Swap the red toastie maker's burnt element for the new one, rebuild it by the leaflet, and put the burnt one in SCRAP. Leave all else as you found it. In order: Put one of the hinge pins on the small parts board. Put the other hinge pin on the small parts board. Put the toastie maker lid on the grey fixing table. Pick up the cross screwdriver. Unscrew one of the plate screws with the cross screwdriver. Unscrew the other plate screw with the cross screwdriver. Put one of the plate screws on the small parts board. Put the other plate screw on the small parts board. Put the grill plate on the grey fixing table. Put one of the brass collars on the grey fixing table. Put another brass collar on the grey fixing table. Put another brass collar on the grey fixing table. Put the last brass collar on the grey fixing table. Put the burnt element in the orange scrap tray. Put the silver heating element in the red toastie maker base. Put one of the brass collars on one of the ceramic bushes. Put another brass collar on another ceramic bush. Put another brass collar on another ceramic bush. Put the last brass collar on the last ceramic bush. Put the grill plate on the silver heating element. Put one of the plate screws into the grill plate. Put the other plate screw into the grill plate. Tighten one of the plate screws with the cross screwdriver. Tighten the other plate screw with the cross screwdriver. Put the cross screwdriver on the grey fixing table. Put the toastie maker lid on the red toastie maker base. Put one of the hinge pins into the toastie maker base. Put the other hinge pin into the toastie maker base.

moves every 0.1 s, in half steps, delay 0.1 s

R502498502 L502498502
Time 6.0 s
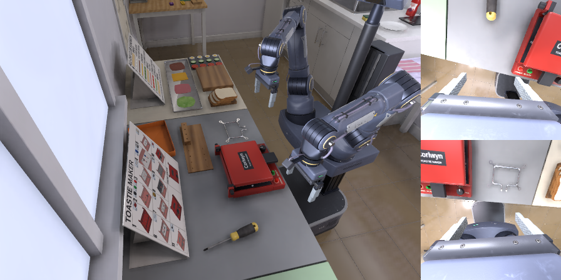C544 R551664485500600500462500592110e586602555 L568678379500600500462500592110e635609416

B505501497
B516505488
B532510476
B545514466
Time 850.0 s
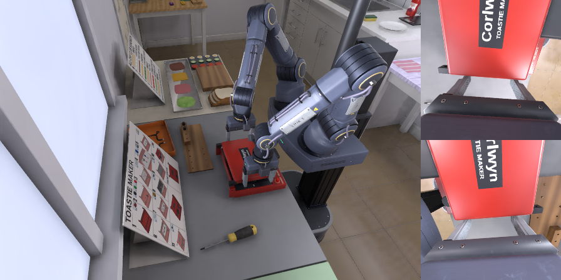C544 R524698455500600504402501478090e542587508 L538698397501600499597500522090e588580398

R507494477 L495500522
R507496477 L495500522
L495500522
R507496477
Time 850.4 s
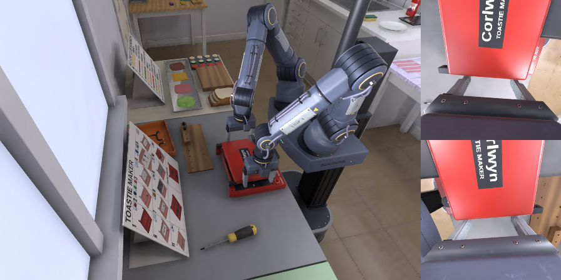C544 R524699455500600504402500478090e542587508 L538699397500600499598500522090e588580398

R507496477 L495502522
R507496477 L497504522
R502498502500500500500 L502498502500500500500
hold
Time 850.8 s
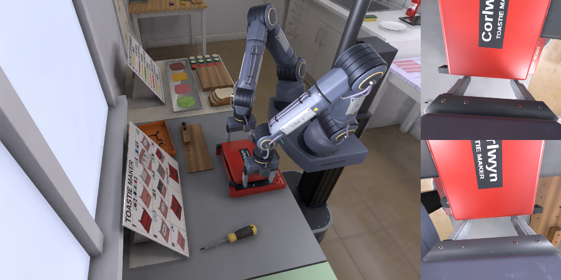C544 R524700455499600503402499478090e542587507 L538699397499600498598501522090e588580398

hold
hold
hold
hold
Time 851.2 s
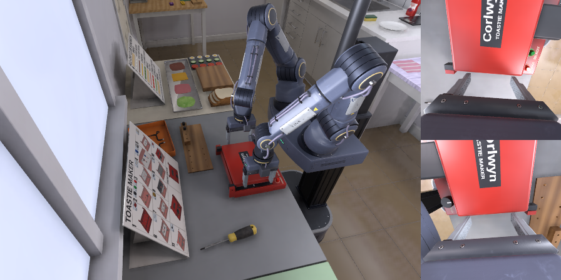C544 R524699455499600504402500478090e542587508 L538699397500600499598500522090e588580398

Re482508512
Re464518523
Re455524530
Re455528530
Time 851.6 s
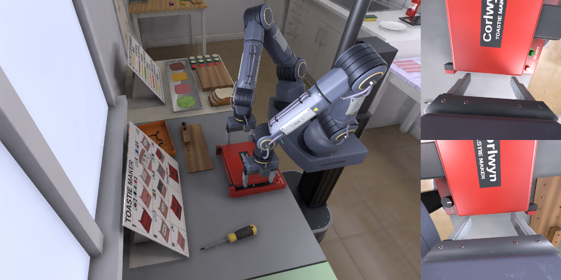C544 R524699455499600504402500478090e536590511 L538699397500600499598500522090e588580398

Re455532530
Re455534530
R502498502500500500460e458534526 L502496502500500500460
R502498502500500500460e475522517 L502490500500500500460
